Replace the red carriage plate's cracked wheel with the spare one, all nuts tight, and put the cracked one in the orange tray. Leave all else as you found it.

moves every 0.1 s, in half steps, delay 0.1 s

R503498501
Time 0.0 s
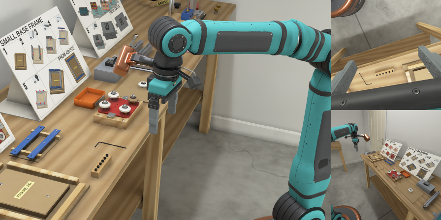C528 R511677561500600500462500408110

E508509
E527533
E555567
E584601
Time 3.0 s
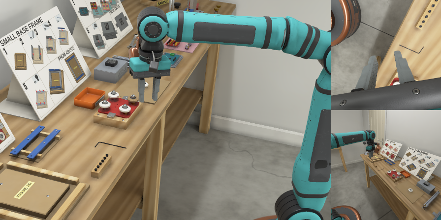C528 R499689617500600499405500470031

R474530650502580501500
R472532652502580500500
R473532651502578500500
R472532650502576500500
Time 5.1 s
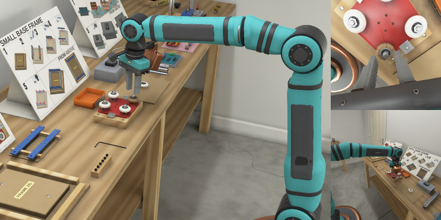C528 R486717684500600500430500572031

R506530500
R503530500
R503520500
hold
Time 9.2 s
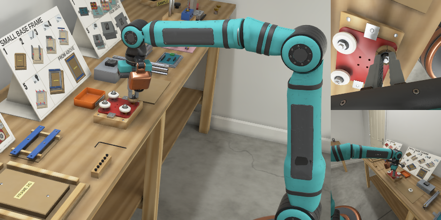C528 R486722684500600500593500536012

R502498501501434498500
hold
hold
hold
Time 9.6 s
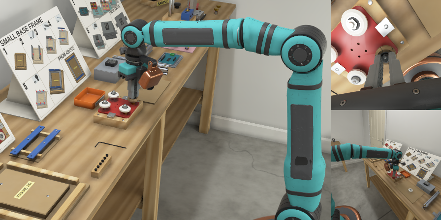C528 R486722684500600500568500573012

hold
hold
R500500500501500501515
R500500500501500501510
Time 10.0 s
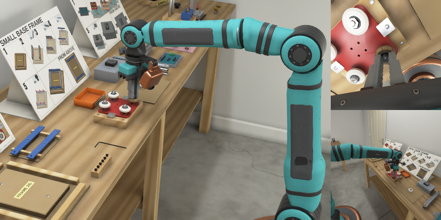C528 R486722684500600500567500575012

R501498499
R501496499500502500500
R503496500500510500500
R503498500500548500500
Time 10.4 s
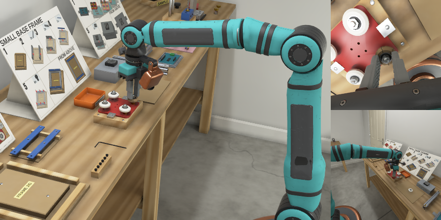C528 R486723684500600500567500575022

R503498500500592500500
R501498499500628500500
R501498498500646500500
R501498498500654500500
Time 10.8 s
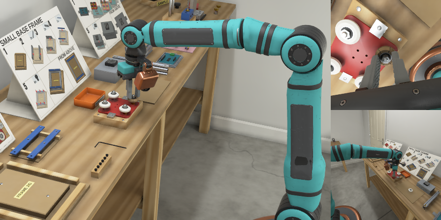C528 R486723684500600500589500546022

R502498499500656500500
R502498500500656500500
R502498500500656500500
R502498499501656502500
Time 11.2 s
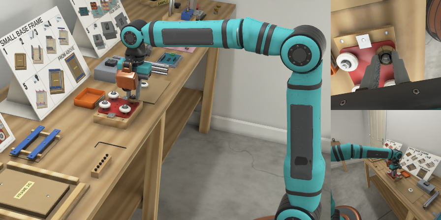C528 R486723684501600500594499466022

R502496499501658502500
R501496499501658501500
R503496499500656500500
R503498499500656500500
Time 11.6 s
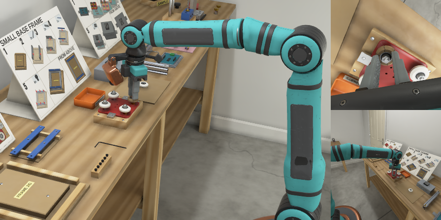C528 R486723684500600500537500407022

R502498498500656500500
R502498498500656500500
R502498500502656500500
R502498499502656499500
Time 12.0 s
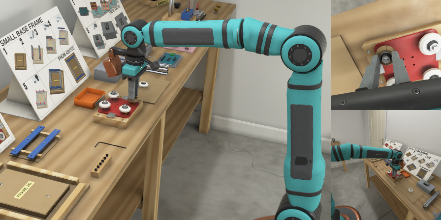C528 R486723684500600500456500410022

R502498499502658499500
R501498498500658500500
R500498500500658500500
R502498501500656500500
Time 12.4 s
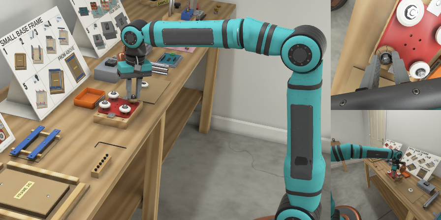C528 R486723684500600500404500472022

R502498500500656500500
R502498500500656500500
R502496499500654500500
R502496499500634500500
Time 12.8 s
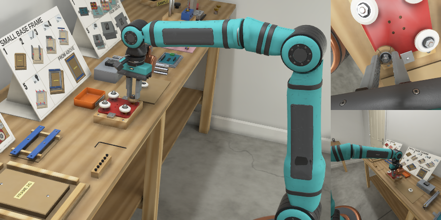C528 R486723684500600500415500553022

R501496499500608500500
R501496498501570498500
hold
hold
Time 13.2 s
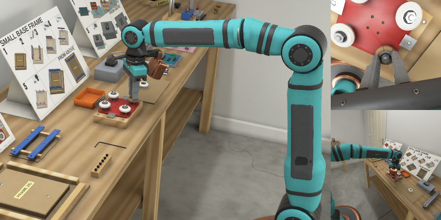C528 R486722684500600500463500593022

hold
hold
R502498501500500500478
hold
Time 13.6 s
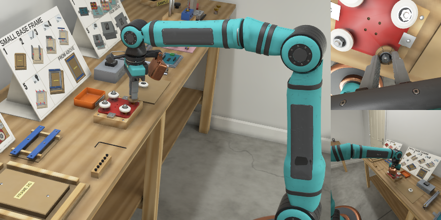C528 R486722684500600500469500595022

hold
hold
R502496501499492502500
R502496501499454502500
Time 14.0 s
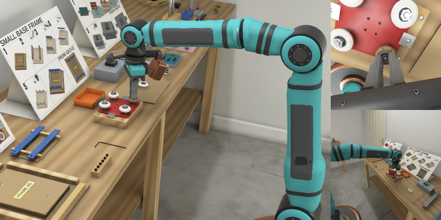C528 R486722684500600500469500595012

R502496501500408500500
R502496501500372500500
R503496499500352500500
R503496500500346500500
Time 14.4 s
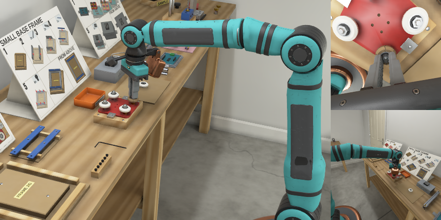C528 R486722684500600500438500578012

R502498499500344500500
R502498499500344500500
R502498499500344500500
R502498500500342500500
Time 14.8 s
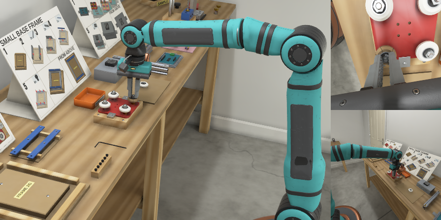C528 R486722684500600500400500507012

R502498500500342502500
R502498501499342502500
R502498501499344502500
R503498500499344501500
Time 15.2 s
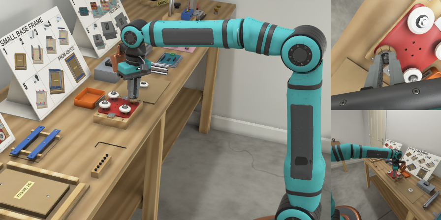C528 R486722684500600500428500431012

R502498499500344500500
R502498499500344500500
R502498500500344500500
R502498500500344500500
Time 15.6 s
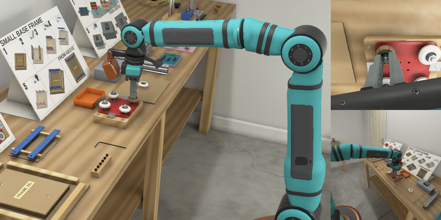C528 R486722684500600500503500400012

R502498500498342500500
R502498501498342499500
R503498500500342500500
R503498500500344500500
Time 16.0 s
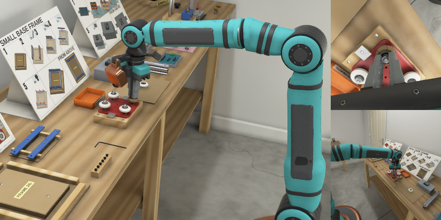C528 R486722684500600500576500435012

R502498499500344500500
R502498499500344500500
R502498500500346500500
R502498500500366500500
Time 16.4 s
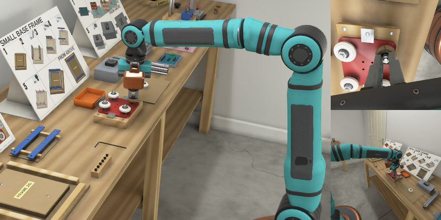C528 R486722684500600500599500513012

R502498501500392500500
R502498501500430500500
hold
hold
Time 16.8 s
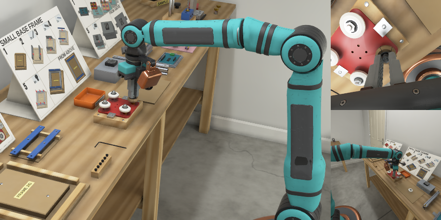C528 R486722684500600499572501570012

hold
hold
hold
R501498499501500499515
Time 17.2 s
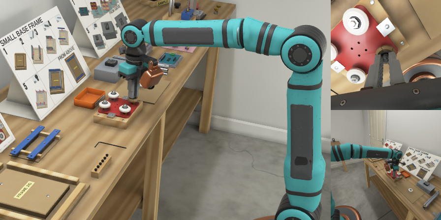C528 R486722684500600499567501574012

R501498499501500499510
hold
R501498499
R503498500501508501500
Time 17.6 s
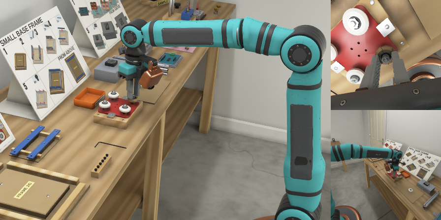C528 R486722684501600500567500574022

R503498500501548501500
R503498500501592501500
R501498499500630500500
R501498498500646500500
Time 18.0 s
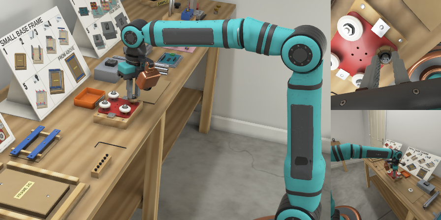C528 R486722684500600500579500561022

R501498498500654500500
R502498501500656500500
R502498500500656502500
R502498500500656502500
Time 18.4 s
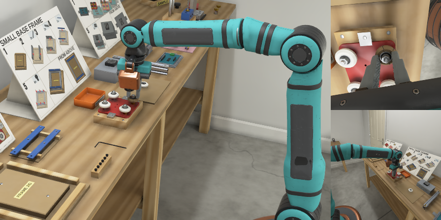C528 R486722684501600500597499476022

R502496499501656502500
R502496499500658500500
R501498499500658500500
R501498498500658500500
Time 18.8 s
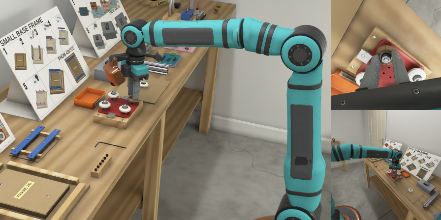C528 R486722684500600500547500412022

R503498499500656500500
R502498498502656500500
R502498500502656500500
R502498500502656500500
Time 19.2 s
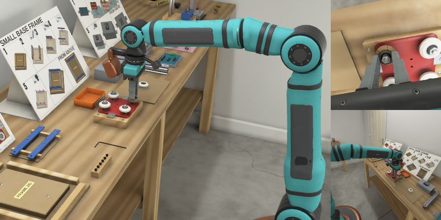C528 R486722684500600500466500406022

R502498499500656500500
R502498499500656500500
R501496498500658500500
R501496498500658500500
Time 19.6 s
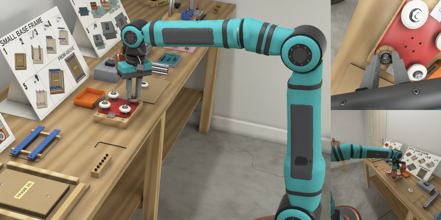C528 R486722684500600500407500462022

R502496501500656500500
R502498500500656500500
R502498500500656500500
R502498499502654499500
